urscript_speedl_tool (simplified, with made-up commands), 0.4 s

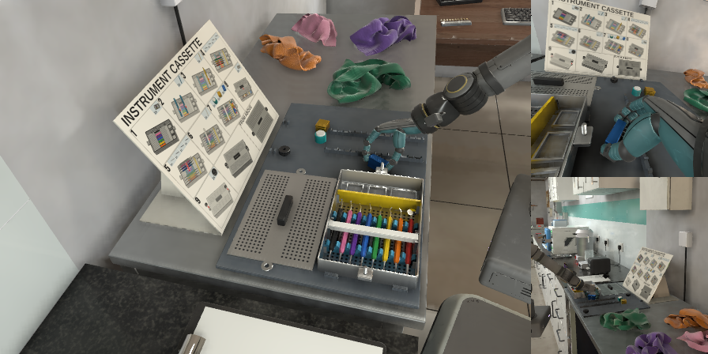R 180 612 702, -41 82 -40, -70 0 71, 39, tips 13 13 104, 18 64 105, 3 65 105. Base. Camera 642, -7 67 74, 99 11 0

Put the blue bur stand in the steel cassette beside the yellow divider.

speedl(in_tool([0.016, 0.007, -0.035, -0.01, -0.09, -0.03]), a=5)
rq_move(184)
set_thumb([-0.002, -0.008, 0.002])
set_index([-0.002, 0.003, 0.000])
set_middle([0.000, 0.002, 0.000])
set_base([0.000, 0.000, 0.000])
